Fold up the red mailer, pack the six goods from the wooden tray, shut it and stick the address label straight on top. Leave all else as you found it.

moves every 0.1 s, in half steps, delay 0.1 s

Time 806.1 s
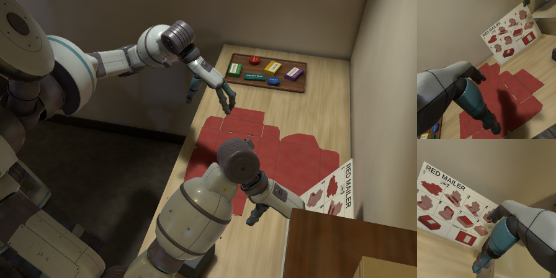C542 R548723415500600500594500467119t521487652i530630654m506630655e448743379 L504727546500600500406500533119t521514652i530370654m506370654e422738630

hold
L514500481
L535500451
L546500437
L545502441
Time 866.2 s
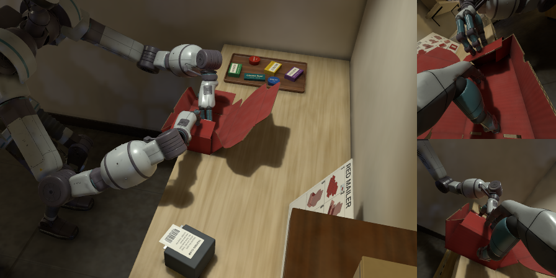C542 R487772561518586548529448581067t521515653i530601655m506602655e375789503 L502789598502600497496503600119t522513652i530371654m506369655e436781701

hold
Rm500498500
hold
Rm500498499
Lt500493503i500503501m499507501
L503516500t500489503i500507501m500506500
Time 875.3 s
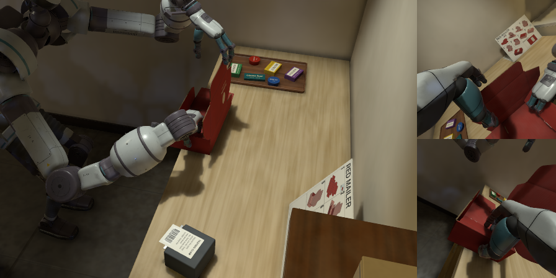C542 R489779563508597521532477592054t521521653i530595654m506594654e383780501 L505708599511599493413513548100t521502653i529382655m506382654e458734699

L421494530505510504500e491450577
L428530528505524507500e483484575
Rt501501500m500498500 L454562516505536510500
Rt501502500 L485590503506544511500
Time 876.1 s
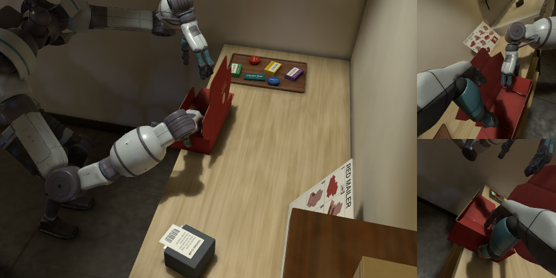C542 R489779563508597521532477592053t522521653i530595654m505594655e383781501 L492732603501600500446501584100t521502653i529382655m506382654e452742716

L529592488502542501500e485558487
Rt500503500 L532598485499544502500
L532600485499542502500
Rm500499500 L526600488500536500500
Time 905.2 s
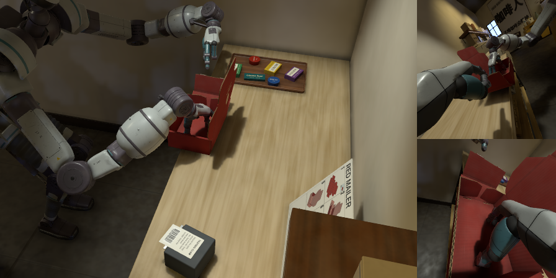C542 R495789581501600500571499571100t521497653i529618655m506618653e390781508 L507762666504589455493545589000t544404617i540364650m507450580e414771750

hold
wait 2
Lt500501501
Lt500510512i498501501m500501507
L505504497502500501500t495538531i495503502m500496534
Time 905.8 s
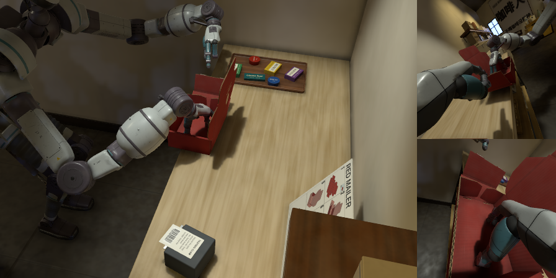C542 R495789581501600500571499571100t521497653i529618655m506618653e390781508 L508762666504590456493544589000t544404617i540364650m507450580e414771750

Lt489570538i492505503m499472563
Lt483595524i492506502m499436564
Lt484570509i494505502m498425541
Lt487544497m499445514
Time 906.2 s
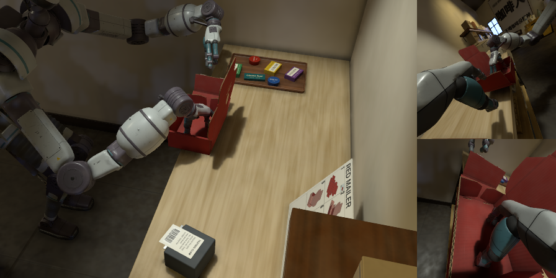C542 R495789581501600500571499571100t521497653i529618655m506618653e390781508 L508762666504590456492544590091t529495656i531370653m506397654e415771750

Lt492519496m500474501
Lm500490499
L507508492497504500500t498499500i500502501m500502500
L516520469489520501500t499493501i500505501m500507500
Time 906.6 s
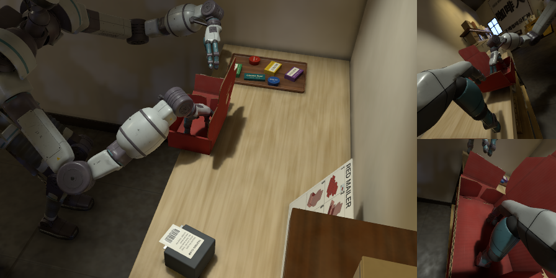C542 R495789581501600500571499571100t521497653i529618655m506618653e390781508 L508762665504589456493545589119t521512652i530371654m506371655e415771750

L527532441479536503500t500489501i500508501m500511500
L531540424473544503500t500488500i500509500m500511499
L526538422473542503500t500489500i500510500m500511500
L509526423480526504500t500490500i500510500m500511500e537514426
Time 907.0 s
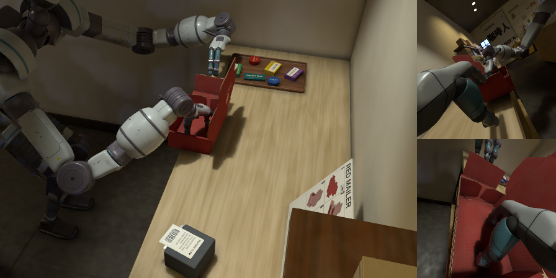C542 R495789581501600500571499571100t521497653i530618655m506618653e390781508 L511767653490581443514558580097t521500653i529381655m506383654e424776736

L493516425489512504500t500490500i500510500m500511500
L485510429490502502500t500495500i500511500m500510500
L484512430492500503500t500496500i500510500m500505500
L485514432495500503500t500497500i500504500m500504500
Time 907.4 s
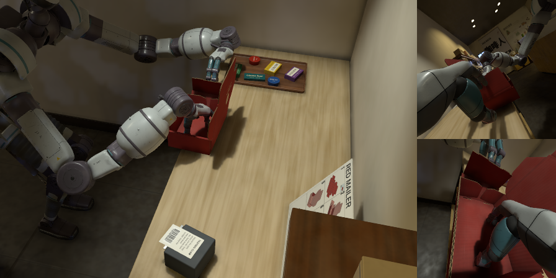C542 R495789581501600500571499571100t521497653i529618655m506618653e390781508 L508769636483575436519567572073t521490653i529396655m506397654e428781722

L485516432i500503500
L485516429501500498500t500497500
L488514431508498497500i500503500e504504483
L496512441524498494500t500492500i500506500m500503500
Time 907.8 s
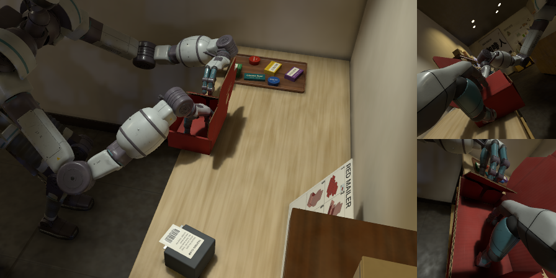C542 R495789581501600500571499571100t521497653i529618655m506618653e390781508 L504772621483576437520565573067t521487653i529399655m506399654e428785716

L501510459535500490500t501487499i500509499m500504499
L506508478525500493500t500500499i500499500m500499500
Lt500504500
Li500493501
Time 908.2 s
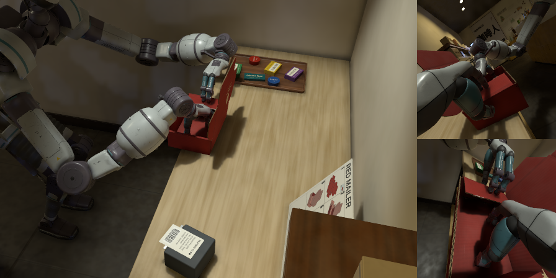C542 R495789581501600500571499571101t521497653i529618655m506618653e390781508 L504773617487586450523551583061t522482653i529401655m506400654e432780716

hold
Li500499500m500499501
L504508495504500501500t500497500i500502500m500501501
L504514490520500496500t500494500i500504499m500504500
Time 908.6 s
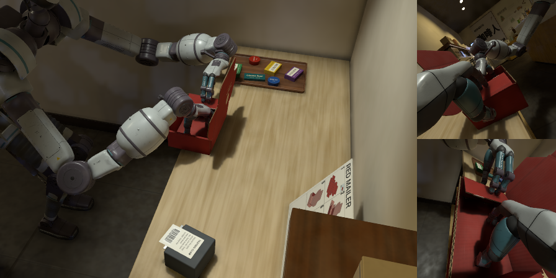C542 R495789581501600500571499571101t521497653i529618655m506618653e390781508 L504773617487586451522551583065t521484653i529399655m506399654e432780716

L500522484533500492500i500505500m500505500
L499528480540500490500i500505500m500505500
L499532480539500492500i500501500m500500501
L502522486524500494500t500497500i500502500m500499500
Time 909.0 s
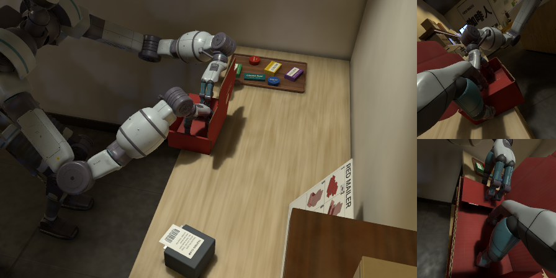C542 R495789581501600500571499571101t521497653i529618655m506618653e390781508 L503777615493596471525530592055t522479653i529404655m506403654e436775716

Lm500499500
L506506500503500500500
Lt500495499i500504499m500504499
hold
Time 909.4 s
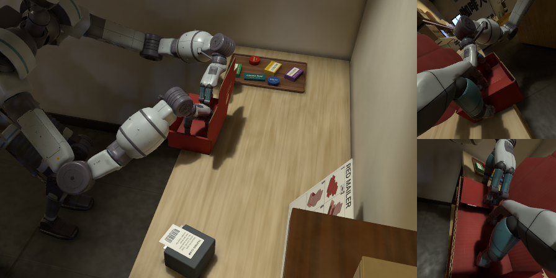C542 R495789581501600500571499571101t521497653i530618655m506618653e390781508 L503779614495597478525522594054t522477653i529404655m506402654e438772715

L504512501503500500500
L506520505508500499500m500503500
L506528508513500498500t500497500i500503500
L505532507517500496500t500498500m500503500
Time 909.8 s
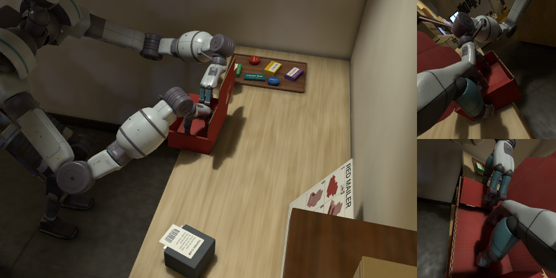C542 R495789581501600500571499571101t521497653i530618655m506618653e390781508 L504781615496598483526517595047t522473652i529407654m506405654e438771715

L505534504518500494500t500498500i500503500
L504534501520500496500t500498500i500503500m500502500
L504530498515500497500t500498500m500502500
Lt500498500i500503500m500502500
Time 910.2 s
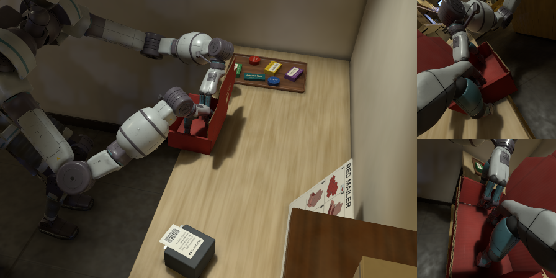C542 R495789581501600500571499571101t521497653i530618655m506618653e390781508 L503787616499600495526506596044t522472653i529408654m506407654e439770715

L506508500503500500500t500498500i500503500m500502500
Lt500498500m500502500
Lt500498500i500503500m500503500
Lt500497500i500504500m500503500
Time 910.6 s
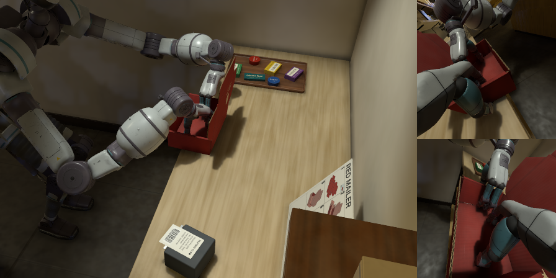C542 R495789581501600500571499571101t521497653i530618655m506618653e390781508 L504788616499600497526504597040t522470653i529410654m506409654e439770714

Lt500496500i500505500m500503500
Lt500495499i500506499m500504500
Lt500494499i500507499m500504500
L504504501497500500500t500493499i500507499m500505500
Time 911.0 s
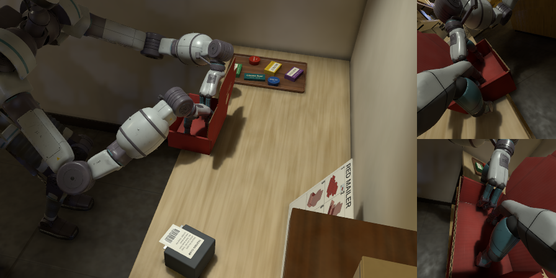C542 R495789581501600500571499571101t521497653i530618655m506618653e390781508 L504788616499600497526503597031t522464652i529414654m506412654e439770714

L506502502496500502500t500494499i500507499m500504499
L506502502496500502500t500492499i500507499m500504499
L506502502496500502500t500492498i500507499m500505499
L506502502496500502500t501491498i500507499
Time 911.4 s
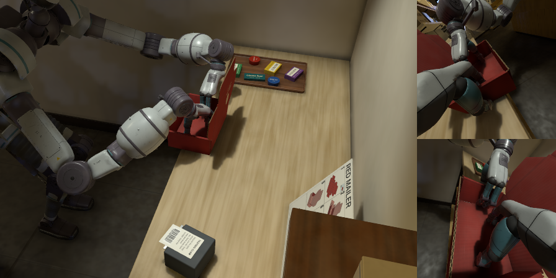C542 R495789581501600500571499571101t521497653i530618655m506618653e390781508 L504787617499600493526507596023t522461652i529418654m506416654e439771715

L506500505496500502500t501490497i500509498m500505499
L506500505496500502500t501489497i500510498m500506499
L506498505496500502500t501488497i500511497m500507498
L506498502496500502500t501488497i500512497m500507498
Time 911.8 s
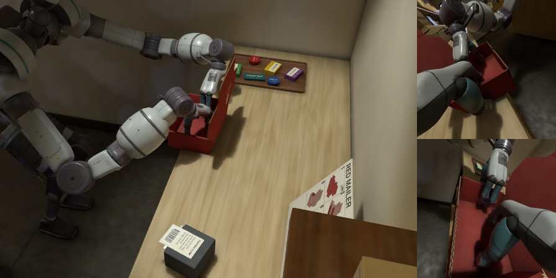C542 R495789581501600500571499571101t521497653i530618655m506618653e390781508 L504787618498599490526510596020t522458652i530419654m506418654e438772716

L506496502496500502500t501487496i500513496m500507497
L506494502496500502500t501486496m500507498
L507494504496500502500t501485495i500512496m500507498
L507494504493500502500t501485495i500512496
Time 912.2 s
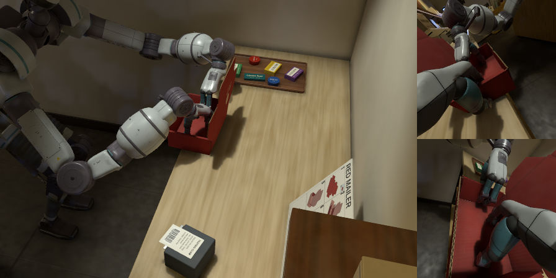C542 R495789581501600500571499571101t521497653i530618655m506618653e390781508 L504787618497599487526513596014t522456652i530422654m506421654e437772716

L506492502497500500500t501484495i500513497m500507498
L504494498507500498500t501483494i499513496
L504496495515500497500m501507498
L502496494520500496500t501483494i499512496m501506498
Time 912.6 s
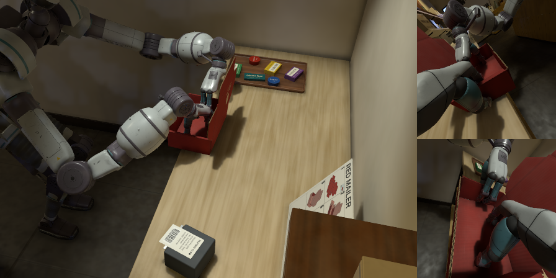C542 R495789581501600500571499571101t521497653i530618655m506618653e390781508 L504786618498600491526509596008t523454651i529427653m506425653e438771716

L502498494520500496500t501483494
L502498494518500494500t501483494m500504499
L501502493520500496500t501483494i500510497m500504499e517476493
L502502491520500496500m500505499
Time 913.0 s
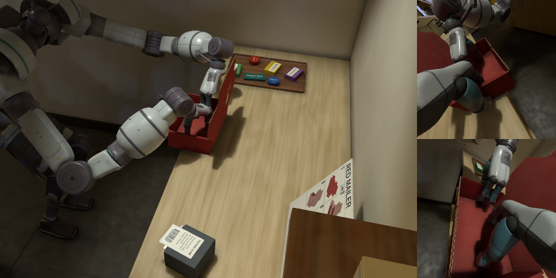C542 R495789581501600500571499571101t521497653i530617655m506618653e390781508 L504786618502600505526495596005t522453651i529428653m506427653e442766714

L504504493520500496500t502482494
L502506494520500496500t502481493i500510497
L502508494517500496500t502480492m500505498
L504508495510500498500
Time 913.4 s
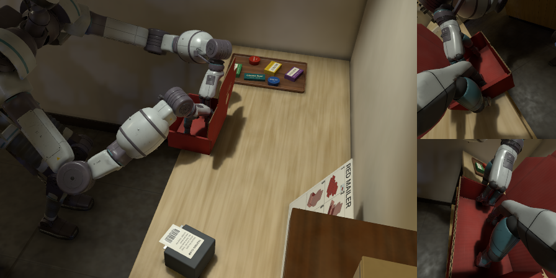C542 R495789581501600500571499571101t521497653i530618655m506618653e390781508 L504786618505598517526482595005t522453652i529429653m506428653e444763712

L503508497506500500500
hold
hold
R500514497
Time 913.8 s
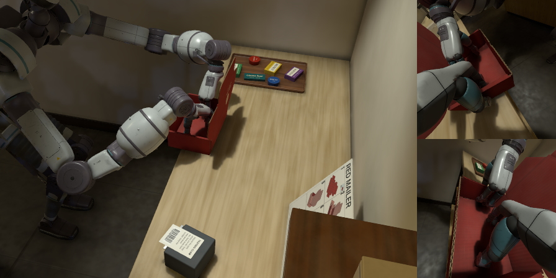C542 R495789581501600500571499571101t521497653i529618655m506618653e390781508 L504786618506598520525479594005t522454652i530429653m506428653e445762711

R500492497
R500488497
R504490498t500499500 L506506500
R517498496 L518506497
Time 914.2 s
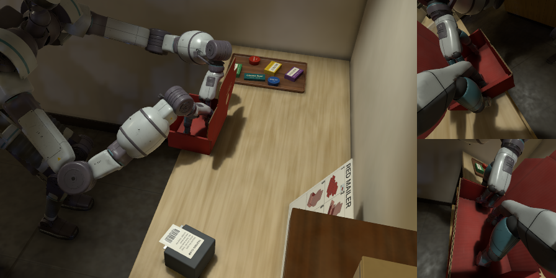C542 R495787581500600500571500571099t521498653i529618655m506618654e391780508 L505786618505598520526479594005t522454652i530429653m506428653e445762711

R533500492 L535508493
R542502488 L543508490
R543502490t500501500 L546506490
R542502488 L545508491
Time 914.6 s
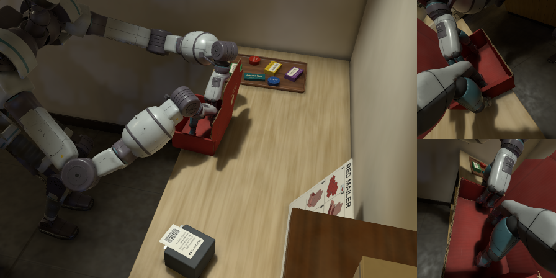C542 R501787579500600500571500571100t521497653i530618655m506618654e394778510 L511786616505598520526480594005t522454652i530429653m506428653e447760707

R542502488 L545508491
R542502491 L543508490
R539504492 L540508490
R525520493 L526506494
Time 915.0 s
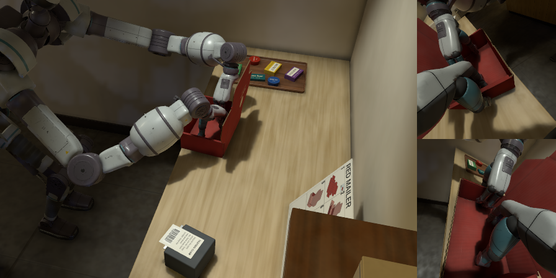C542 R510787577499600500571500571099t521498653i530618655m506618654e399775513 L520786614505598520526480594005t522454652i530429653m506428653e450757700

R510534498
R502534501
R500538500
Rt501500500
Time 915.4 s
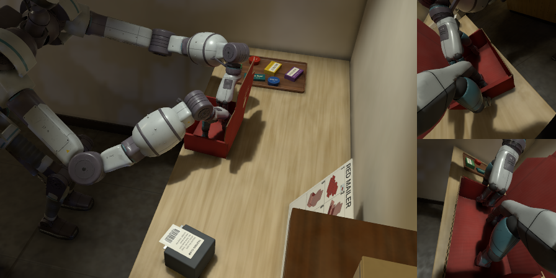C542 R512789577501600500571499571100t521497653i530618655m506617653e400775514 L522786613506598520526479594005t522454652i530429653m506427653e451756698

R500538497m500502502
Ri500501500
Rm500503502 Lt502479492m500506498
L504506501499500502500t502484495i500507498m500505499
Rt501502500m499504502 L504496501490502505500t501495498i500502499m500502499
Rt501502501 L505482504482504506500t500501500i500499500m500499500
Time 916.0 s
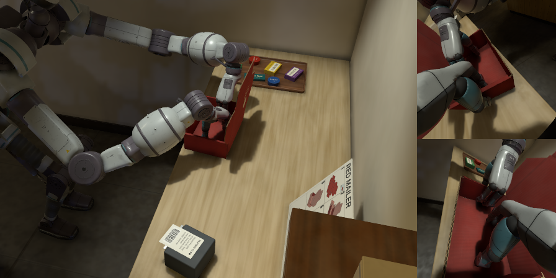C542 R512789577501600500571499571100t521497653i530618655m506617654e400775514 L522786613505598517526483595006t522454652i530429654m506427653e451757698

L505458504479504506500
Rm499505503 L506436505479502506500t500501500m500499500
L509426508485502505500i500500499
Rt502502500m499506502 L511430515490502505500t500503500i500498500m500497500e511470509
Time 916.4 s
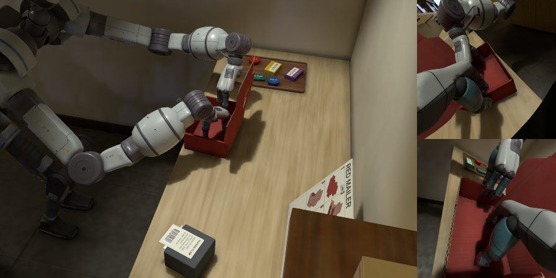C542 R512788577502600500571499571100t521497654i530618655m506617654e400775514 L522775614502600503529496596009t522455652i530427654m506425653e451756700

L513460527495504503500t500509500i500493500m500492500e507476517
Rm499506501 L514498539499506502500t500513501i500488501m500488501
Rm499506501 L510524525t500513501i500487501m500488501
L508530507t500509501i500492501m500493501
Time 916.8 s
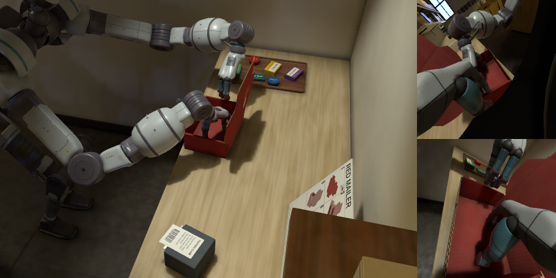C542 R512788577502600501571498571100t521498653i530618655m506617655e400775514 L523768620501600500532500595028t522465653i530418654m506416654e452752703

Rm499507501 L504534495m500498500
Rm499507501 L504544495502500501500i500495501m500499500
L505554497t500501500i500494502
L505562497t500501500i501491502m500497501
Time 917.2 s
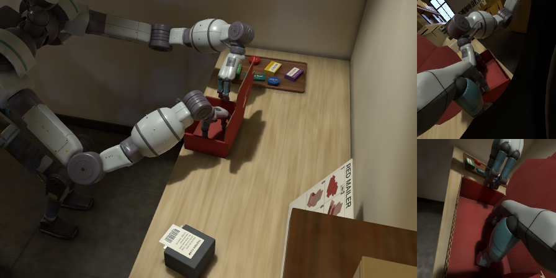C542 R512788577502600500571499571099t521499653i530618655m505618655e400775514 L523769620500600498532502595035t521471653i529418652m506415653e451754703

L507562498i501489503m500496502
Rm500506501 Li501487504m500495503
Rt503499501 Li501485504m500494503
Rt504499501 Li501484504m500493503
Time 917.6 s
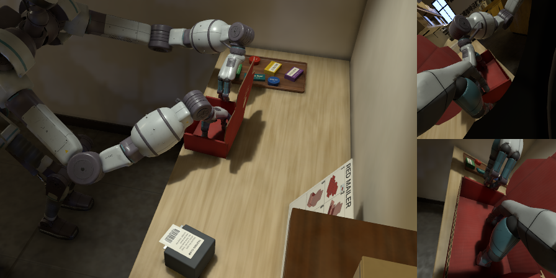C542 R512788577502600500571499571099t520499653i530618655m505619655e400775514 L523769619500600496532504595035t521472653i530419652m506415653e451754703

Li501482504m499492503
Rt504498500 Li501481505
R504536501 L507556498t500501500i501479505m499491504
R504518501m501506500 L505536497t500505500i501474504m499486503
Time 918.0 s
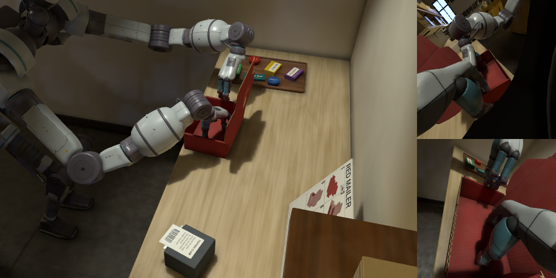C542 R512788577502600500571499571099t520499654i530618655m505618655e400775514 L523769620500600496532504595037t521472653i529417653m506413654e451754703

R504490501t505497499 L505512494t500508500i502468502m500482502
R504450501t501499499 L504472493t500511500i502463500m500480501
R503408500t498500500m500499500 L498434499505496497500t500512500i500481498m500489499
R496386502m500496500 L479432527503476497500t500512500i499501499
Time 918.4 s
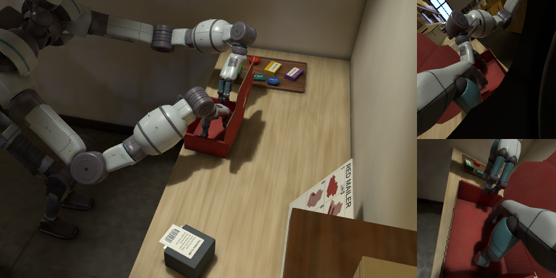C542 R513779576500600500571500571103t524497653i530618655m506624655e403771513 L524763619500600499531501595075t521483653i531382655m506393656e453750703

R487394500500502500500m500495500 L464474554501456498500i499510500m500500499e465518589
R462432486499512502500 L462502568500444500500i499509500m500501499
R434470467499524502500 L465504568499442502500
R408488450500532500500 L463504561499442502500i500502500
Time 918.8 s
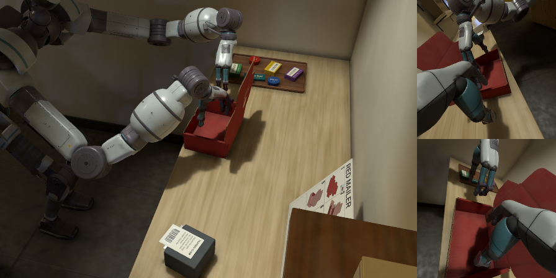C542 R505763574500600500577500564101t522498654i530618655m506619655e402767508 L517760632500600500494500600078t521491653i530392655m505393654e444755723

R394488442502536501500 L460498558500444500500
R391486445502536501500 L459500563500444500500
R394486448500536503500e422508435 L462502565500444500500
R394486448500536503500e423502439 L462506565499444502500
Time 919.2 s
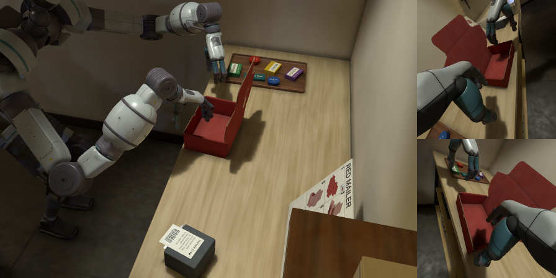C542 R483760562501600501591499542100t522498654i530618655m506619655e385771494 L508759645500600501454500589078t521491653i530393655m505393654e431758742

R393486447500536503500 L462502562499444502500
R391486448499536504500 L462502562500444500500
R393486450497536503500 L462500562500444500500
R402488452497534503500e425472440 L461504564502444501500
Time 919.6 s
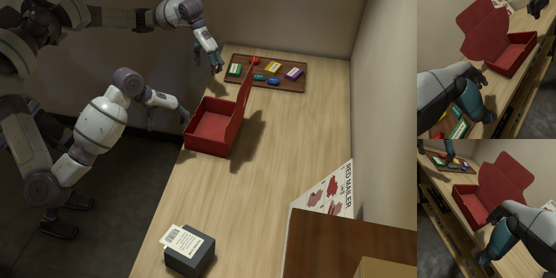C542 R463756552501600500598499520100t522498654i530618655m506619655e373771485 L501760657501600500425501566078t521491653i530393655m505393654e422757753

R413490457500530503500e425456437 L465504559502448501500
R447492473500518503500e453466459 L479502537502466501500
hold
hold
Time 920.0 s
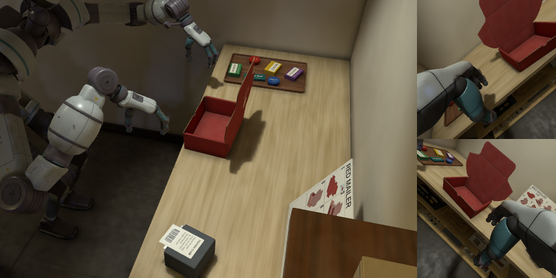C542 R448754545501600500600499502100t522498654i530618655m506619655e358765474 L495759667500600500408501540078t521491653i530393655m505393654e412754764

hold
R500502500 L500502500
hold
R496498499 L496498502
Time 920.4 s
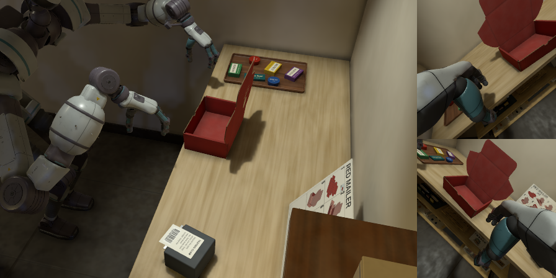C542 R448754545500600500600500502100t522498654i530618655m506619655e359765474 L495760667500600500408500540078t521491653i530393655m505393654e413754763

R494498500 L494498500
R494498500 L494498500
hold
hold
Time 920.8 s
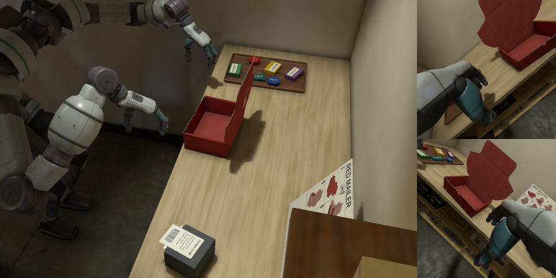C542 R447754545500600500600500502100t522498654i530618655m506619655e358765474 L494759667500600500409500540078t521491653i530393655m505393654e412753764

L500500500
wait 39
Le502526486
Le504550471
Le506564460
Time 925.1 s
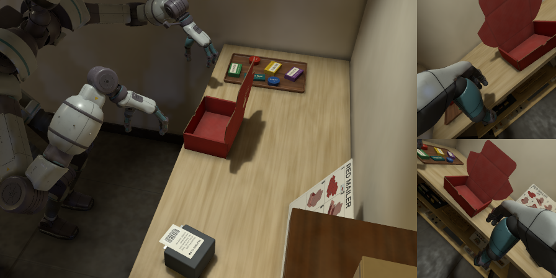C542 R447754545500600500600500502100t522498654i530618655m506619655e358765474 L494759667500600500409500540078t521491653i530393655m505393654e412755763

Le507564453
Le508564448
Le507562446
Le509562441
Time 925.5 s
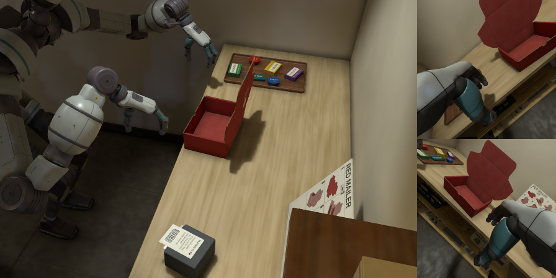C542 R447754545500600500600500502100t522498654i530618655m506619655e358765474 L494759667500600499409500540078t521491653i530393655m505393654e414772751

Le508558438
Le508556436
Le509552431
Le509550428
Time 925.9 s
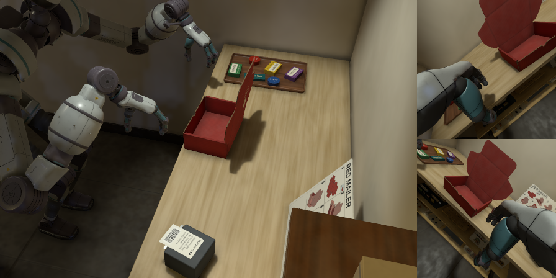C542 R447754545500600500600500502100t522498654i530618655m506619655e358765474 L494759667500600499409500540078t521491653i530393655m505393654e415784737

Le507546427
Le509542426
Le509538426
Le509534423
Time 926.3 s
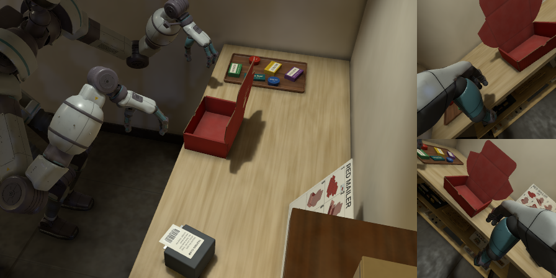C542 R447754545500600500600500502100t522498654i530618655m506619655e358765474 L494760667500600499409500540078t521491653i530393655m505393654e416793722

Le509530423
Le506520444
hold
hold
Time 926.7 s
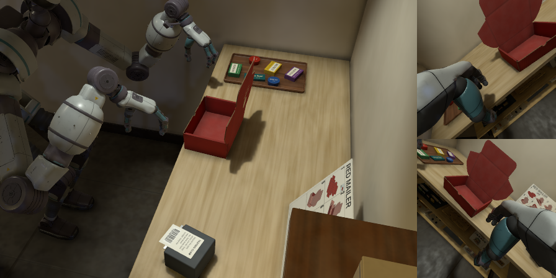C542 R447754545500600500600500502100t522498654i530618655m506619655e358765474 L494759667500600499409500540078t521491653i530393655m505393654e417798710

hold
hold
R500500500
B502500500
